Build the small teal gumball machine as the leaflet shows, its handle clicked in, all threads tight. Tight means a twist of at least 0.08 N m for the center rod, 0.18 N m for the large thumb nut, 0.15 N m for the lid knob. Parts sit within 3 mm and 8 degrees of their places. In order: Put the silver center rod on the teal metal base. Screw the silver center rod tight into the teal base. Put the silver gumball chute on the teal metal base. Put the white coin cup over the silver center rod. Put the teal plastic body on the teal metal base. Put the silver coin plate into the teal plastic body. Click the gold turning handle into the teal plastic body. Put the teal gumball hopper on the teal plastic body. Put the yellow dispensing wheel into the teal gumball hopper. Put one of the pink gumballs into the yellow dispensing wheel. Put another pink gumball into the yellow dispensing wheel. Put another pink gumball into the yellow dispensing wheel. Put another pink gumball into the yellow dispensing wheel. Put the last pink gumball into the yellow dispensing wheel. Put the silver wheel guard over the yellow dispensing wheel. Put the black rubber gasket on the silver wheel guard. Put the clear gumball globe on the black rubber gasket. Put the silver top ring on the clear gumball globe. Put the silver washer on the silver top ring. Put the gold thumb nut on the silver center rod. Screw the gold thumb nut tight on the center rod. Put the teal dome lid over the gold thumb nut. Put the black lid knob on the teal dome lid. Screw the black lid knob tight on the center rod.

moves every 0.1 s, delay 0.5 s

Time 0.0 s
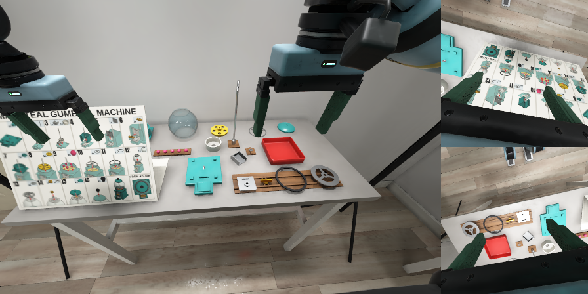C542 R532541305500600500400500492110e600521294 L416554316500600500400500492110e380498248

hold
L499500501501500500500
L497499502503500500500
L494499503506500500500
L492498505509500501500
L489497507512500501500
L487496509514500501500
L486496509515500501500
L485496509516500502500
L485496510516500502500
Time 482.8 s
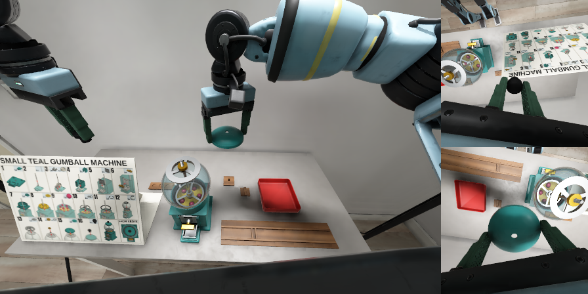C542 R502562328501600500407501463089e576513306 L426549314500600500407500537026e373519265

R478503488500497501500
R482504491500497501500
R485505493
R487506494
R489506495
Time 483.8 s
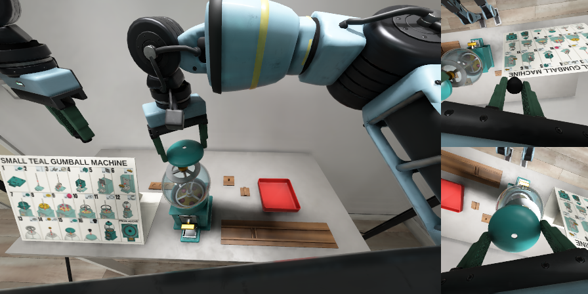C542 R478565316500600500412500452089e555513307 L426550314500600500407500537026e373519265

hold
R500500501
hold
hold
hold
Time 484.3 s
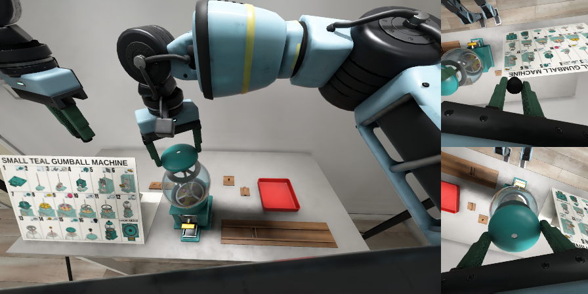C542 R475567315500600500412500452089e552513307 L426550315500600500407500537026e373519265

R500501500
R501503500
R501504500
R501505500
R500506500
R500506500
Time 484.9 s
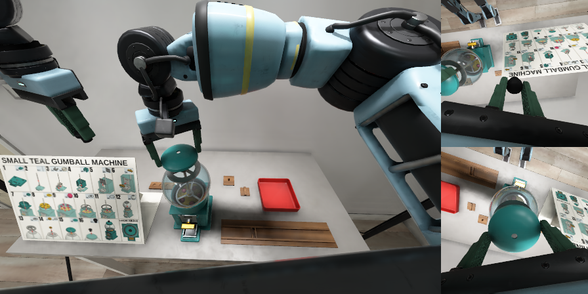C542 R475567315500600500412500452089e552513307 L426550315500600500407500537026e373519265

R500506500
R500506500
R500505500
R500504500
R500504500
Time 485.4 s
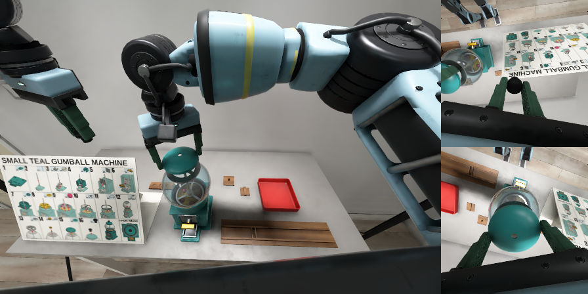C542 R476570315500600500412500452089e552515307 L426550315500600500407500537026e373519265

R500503500
R500502500
hold
hold
hold
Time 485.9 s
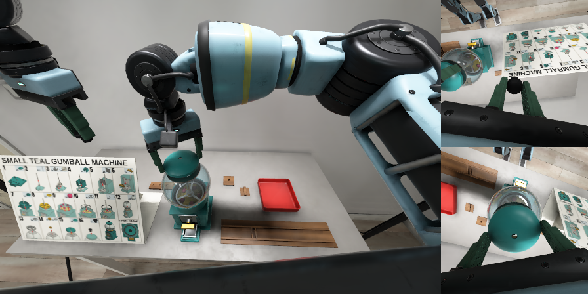C542 R476573315500600500412500452089e552516308 L426550315500600500407500537026e373519265

hold
R501500500
R501501500
R501502500
R500502500
R500502500
R500503500
R500503500
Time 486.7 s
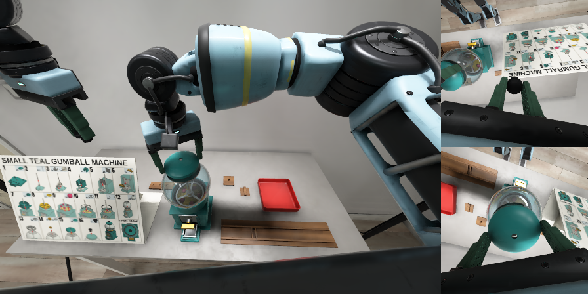C542 R476574315500600500412500452089e553516308 L426550315500600500407500537026e373519265

R500503500
R500502500
R500501500
hold
hold
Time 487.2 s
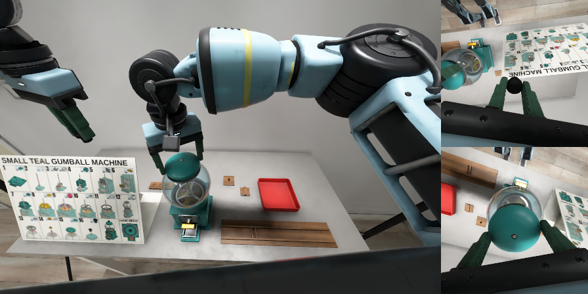C542 R476575315500600500412500452089e553517308 L426550315500600500407500537026e373519265

R500501500
hold
R500501500
R500501500
R500502500
R500503500
R500503500
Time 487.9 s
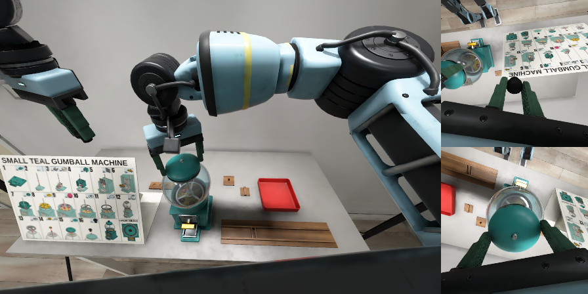C542 R476576315500600500412500452089e553518308 L426550315500600500407500537026e373519265

R500502500
hold
hold
hold
R500501500500500500516
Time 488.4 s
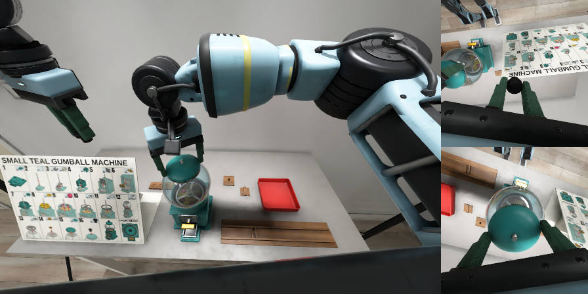C542 R476577315500600500412500452089e553518309 L426550315500600500407500537026e373519265

hold
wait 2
R500499500
R500497500
R500494500
R500492500
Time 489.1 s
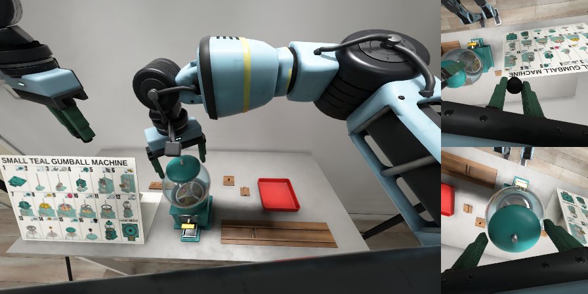C542 R476578315500600500412500452105e553518309 L426550315500600500407500537026e373519265

R500490499
R501487499500502500500
R502484499500504500500
R503483499500505500500
R504485498500506500500e503488496
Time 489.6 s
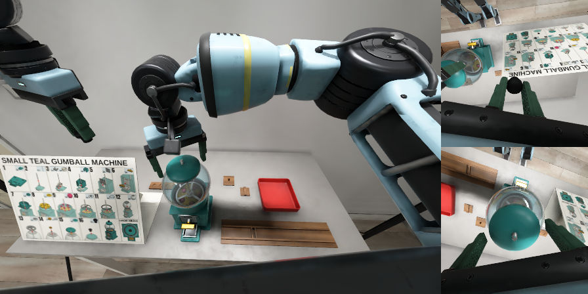C542 R476575315500600500412500452105e553517308 L426550315500600500407500537026e373519265

R504487498500506499500
R504490498500505499500
R502491499500504500500
R502496499
R501499500
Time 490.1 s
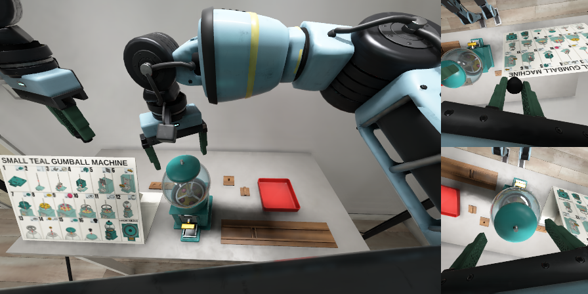C542 R477566314500600500408500460105e554512306 L426550314500600500407500537026e373519265

hold
R499500500500501500500
hold
R500500500
B496502498
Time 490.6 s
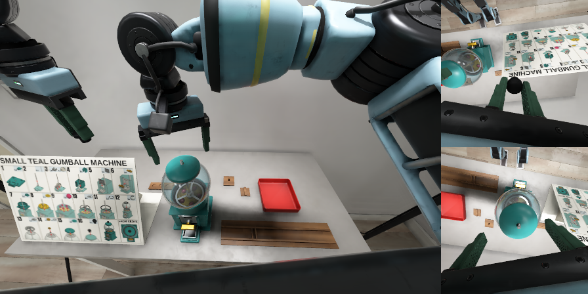C542 R479563313501600500407501464105e555510305 L426549314500600500407500537026e373519265

B486508491
B473516482
B462523476
B457526474
B460524476
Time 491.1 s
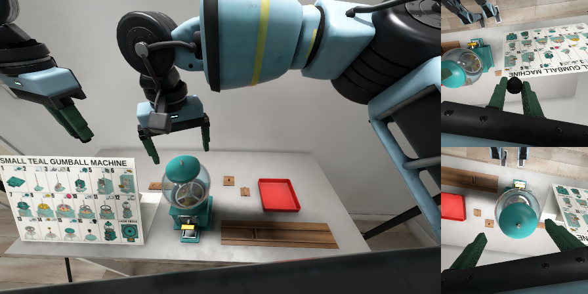C542 R478563313500600500406500465105e555510304 L426549314500600500407500537026e373519264

R500501501 B471518481
B485509489
hold
hold
hold
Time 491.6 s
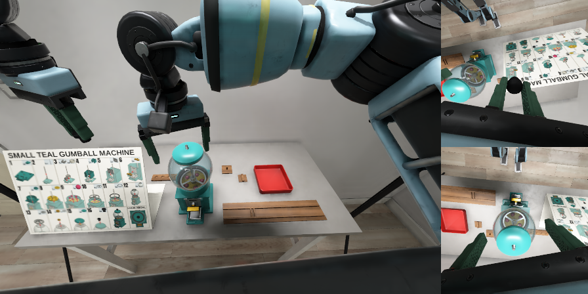C542 R478563313501600501406501465105e556510309 L426549314500600500407500537026e374519267

hold
hold
hold
hold
hold
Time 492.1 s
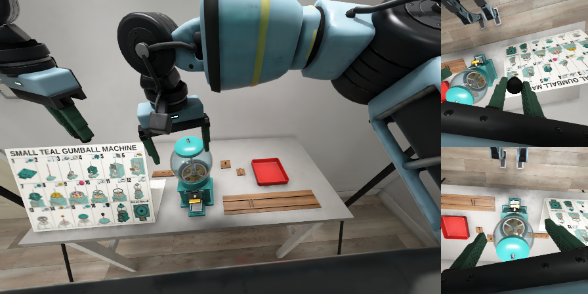C542 R478563313500600500406500465105e554510304 L426549314500600499407500537026e372519264

R501503498501501500500
R501506495502501501496
R503511492504502502500
R504517489506503502492
R505521486507504502500
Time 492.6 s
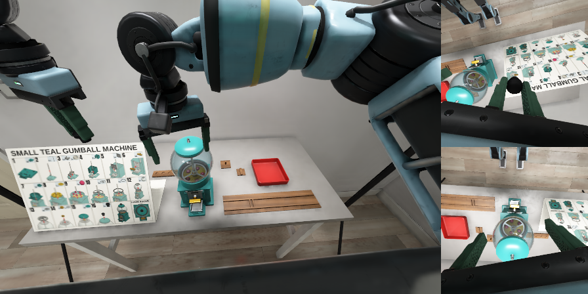C542 R478563313501600500406501465105e555510305 L426549314500600500407500537026e373519264

R506524484508504502496
R507526484508505503500
R507526485508505503497
R506526487509505503500e496495497
R503527490509504502500
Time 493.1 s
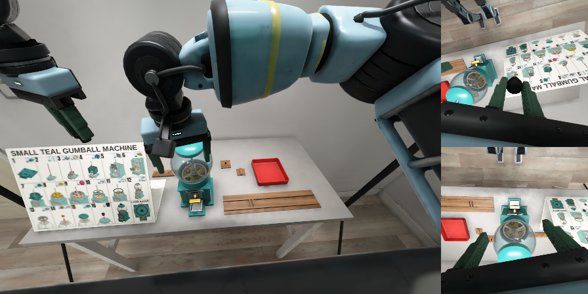C542 R480571308498600509405501470097e558509305 L426549314500600500407500537026e373519265

R501529493508504502500 L502500501500499500500
R500530496508504502497 L506500503500498500500
R499531499508504501507 L511501507500496500500
R497532500508504501500 L516502509500494500500
R497532501508505501500 L519502511500492500500
